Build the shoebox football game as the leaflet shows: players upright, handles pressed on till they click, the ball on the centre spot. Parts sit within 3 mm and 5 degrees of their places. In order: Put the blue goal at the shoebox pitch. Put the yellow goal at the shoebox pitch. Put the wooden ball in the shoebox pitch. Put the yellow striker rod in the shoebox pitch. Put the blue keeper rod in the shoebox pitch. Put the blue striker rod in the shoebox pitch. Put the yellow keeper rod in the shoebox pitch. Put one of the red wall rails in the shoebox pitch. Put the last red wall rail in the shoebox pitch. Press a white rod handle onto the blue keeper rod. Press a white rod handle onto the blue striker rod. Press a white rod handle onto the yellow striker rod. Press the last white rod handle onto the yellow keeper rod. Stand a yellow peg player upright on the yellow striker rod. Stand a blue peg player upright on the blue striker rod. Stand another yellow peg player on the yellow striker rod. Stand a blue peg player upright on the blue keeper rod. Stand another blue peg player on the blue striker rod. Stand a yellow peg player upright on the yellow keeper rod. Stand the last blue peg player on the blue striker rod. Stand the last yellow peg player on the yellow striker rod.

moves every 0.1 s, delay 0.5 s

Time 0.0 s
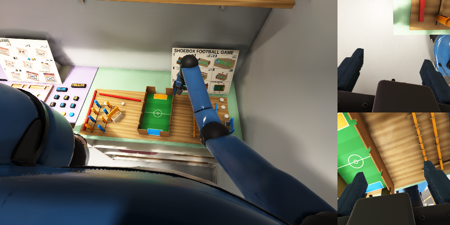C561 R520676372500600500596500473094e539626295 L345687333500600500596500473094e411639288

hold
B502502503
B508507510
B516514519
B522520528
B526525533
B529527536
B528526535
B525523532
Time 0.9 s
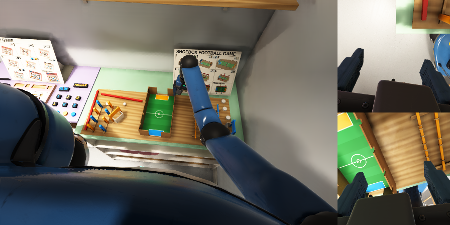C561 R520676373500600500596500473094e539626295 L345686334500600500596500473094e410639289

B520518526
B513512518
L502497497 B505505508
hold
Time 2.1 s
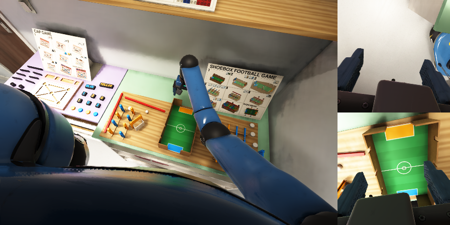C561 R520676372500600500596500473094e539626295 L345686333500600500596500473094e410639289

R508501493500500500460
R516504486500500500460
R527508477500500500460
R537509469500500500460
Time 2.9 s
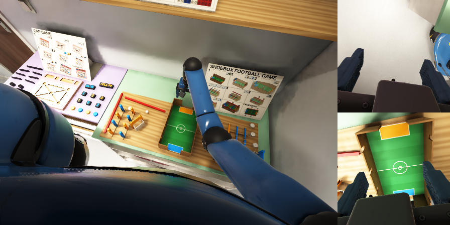C561 R525677368500600500596500473083e541629291 L345687333500600500596500473094e411639288

R543511464
R543512463
R543511463
R543511463
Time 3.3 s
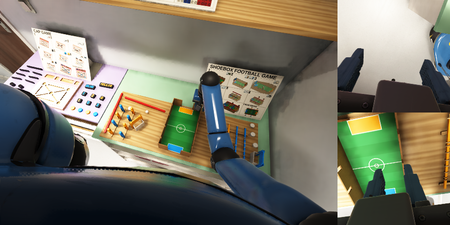C561 R543682352500600501596501472034e550641277 L345687333500600500596500473094e410639288

R543511463
R544511464499501499500
R543511464
R543511464
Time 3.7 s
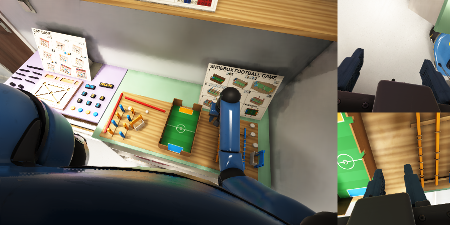C561 R563687336499600501596501472034e557649260 L345687333500600500596500473094e411639288

R543511464500501500500
R544511464
R544511463
R543511463
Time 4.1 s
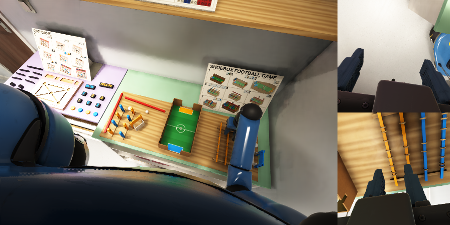C561 R582692320500600500596500471034e559652247 L345687333500600500596500473094e410639288

R543511465
R541511467
R531508474
R521505483
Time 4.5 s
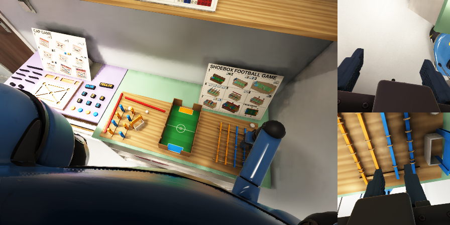C561 R601697304499600501595501470034e559653238 L345687333500600500596500473094e410639288

R511502492
R504500498
hold
hold
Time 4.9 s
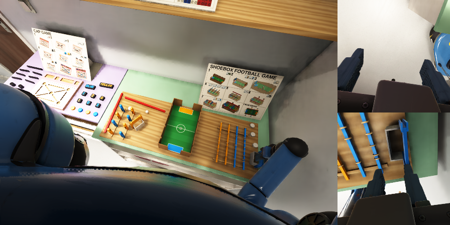C561 R619701289499600501595501470034e560653236 L345687333500600500596500473094e410639288

R500500500
hold
R500503501500501500500
R499509502500503500500
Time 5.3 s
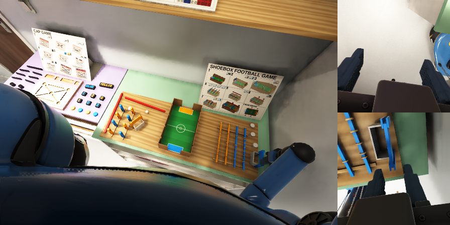C561 R623702286499600500595501470034e561653236 L345687333500600500596500473094e410639288

R499517502500503500500
R499523501500502500500
R500521501
R500514501
R500507500
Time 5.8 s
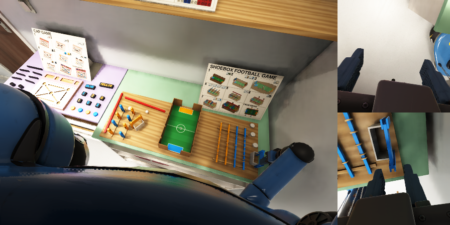C561 R623703286500600500595500469034e561653236 L345687333500600500596500473094e410639288

hold
R500501500
R500500500
hold
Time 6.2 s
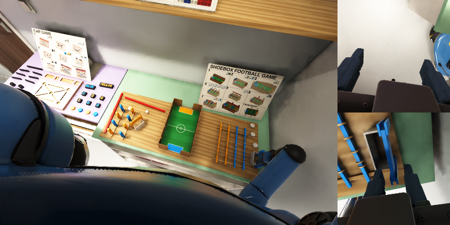C561 R623712286499600500594500467034e561653236 L345687333500600500596500473094e410639288

R500500500500501500467
hold
hold
hold
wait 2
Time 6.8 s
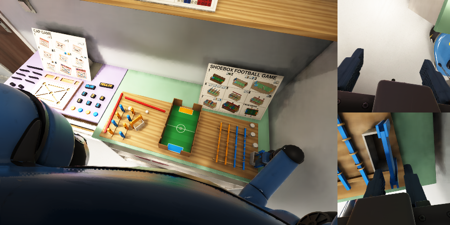C561 R623713287500600500594500467034e561653236 L345687333500600500596500473094e411639288

R499495500500499500500
R498488500
R488481502500495500500
R473476504501488500500
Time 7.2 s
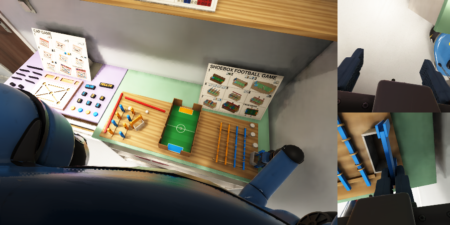C561 R622713287500600500594500466011e561653236 L345687333500600500596500473094e410639288

R458476506501482500500
R447481508501477500500
R441485509501474500500
R440487510501474501500
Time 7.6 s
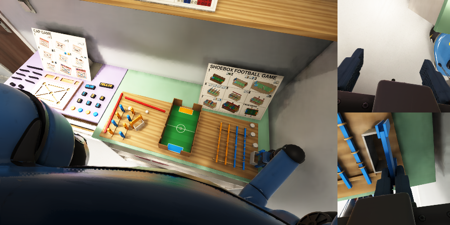C561 R622711287500600500594500467011e560653236 L345687333500600500596500473094e410639288

R440487510501474501500
R440487510501474501500
R439487510501473502500
R439487510501473502500
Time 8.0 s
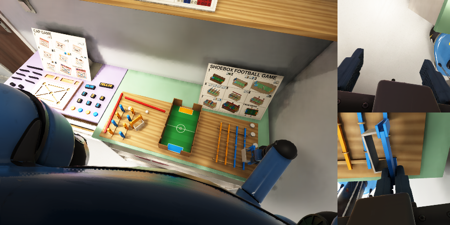C561 R605701289501600501600499492011e553653229 L345687333500600500596500473094e410639288

R439488509501474502500
R439490510501474502500
R439493510501473502500
R438496510501473502500
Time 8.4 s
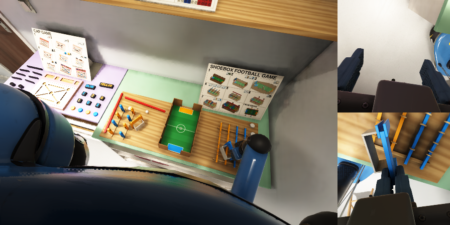C561 R579695294501600502595499531011e550653219 L345687333500600500596500473094e411639288

R439499510500473502500
R440501510500474502500
R450503508500479502500
R466504505500485502500
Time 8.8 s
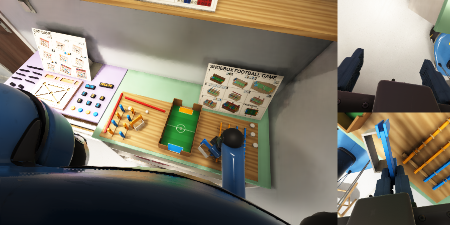C561 R552690298498600504575499566011e555653219 L345687333500600500596500473094e411639288

R481504503500491502500
R492502501
hold
hold
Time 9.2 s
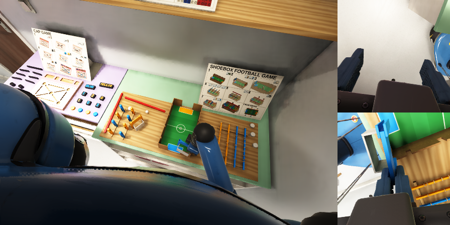C561 R525689302496600503543499590011e556653229 L345687333500600500596500473094e410639288

hold
R501503501
R501505501
R501505500
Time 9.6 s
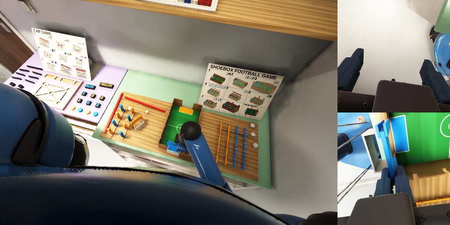C561 R516691303493600502529500596011e554653233 L345687333500600500596500473094e411639288

R502504500
R501503500500500498500
R500501500500500496500
R499501501499500495500
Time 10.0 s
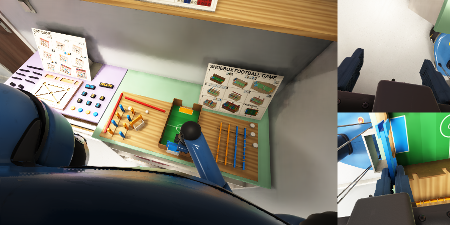C561 R516691303493600502529500596011e554653233 L345687333500600500596500473094e411639288

R498501501498500496500
hold
R499500500500500499500
hold
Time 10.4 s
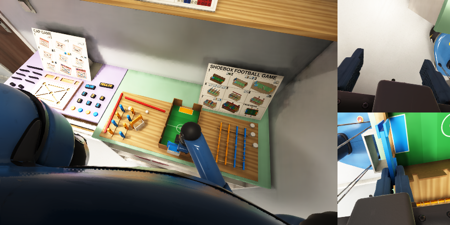C561 R516693303494600502529500596011e554653233 L345687333500600500596500473094e410639288

hold
R500504500
R500510500
R500517500
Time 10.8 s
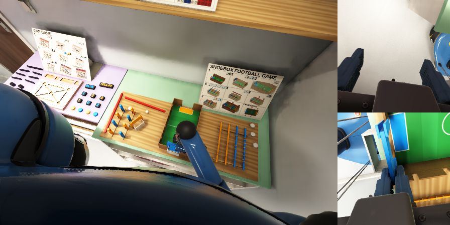C561 R516693303500600500529500596011e553653235 L345687333500600500596500473094e411639288

R500522500
R501525500
R501525499
R500522499
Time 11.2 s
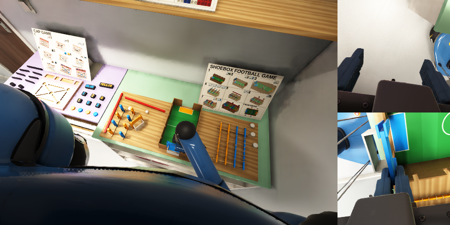C561 R515694304500600500529500596011e553653235 L345687333500600500596500473094e410639288

R499518500
R500512500
R500507500
hold
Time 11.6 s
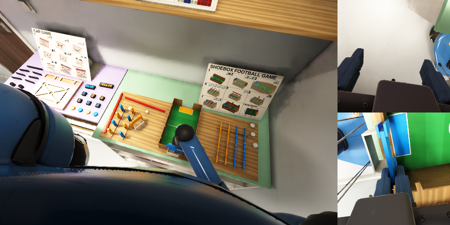C561 R515704304500600500529500596011e553653234 L345687333500600500596500473094e411639288

hold
hold
R500500500500500500522 L500500500500500500460
L500500500500500500460
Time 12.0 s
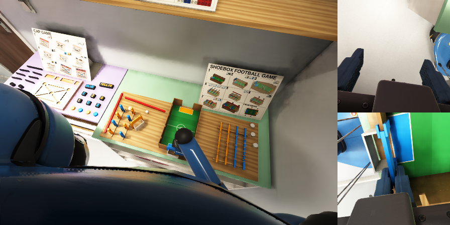C561 R515712303500600500529500596011e554653233 L345687333500600500596500473094e411639288

L500500500500500500460
hold
L500499500500500500460
L500499500500500500461
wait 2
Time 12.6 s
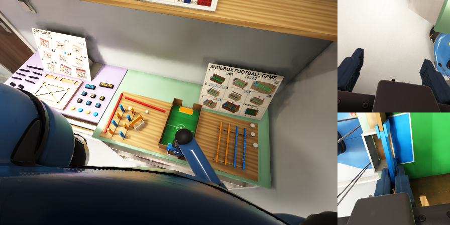C561 R515712304500600500529500596011e554653233 L345687333500600500596500473094e411639288

hold
hold
R501496500 L506501501500496500500
R501489500 L515502502500490500500
